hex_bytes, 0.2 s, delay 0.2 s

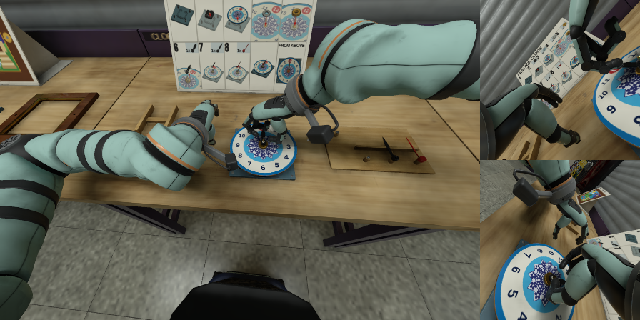R 42 279 238, 0 100 0, -88 0 48, 13, tips 14 21 90, 15 57 92, 6 37 56. L -77 287 285, 3 89 45, -5 45 -89, 60, tips 13 -3 104, 18 -75 105, 4 -75 105. Base. Camera 333, -3 84 55, 100 4 0

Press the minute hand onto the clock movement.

8028027AF800800800D338008008008008008008007FF80C800800800800800800421800800800800800800800800800800800800
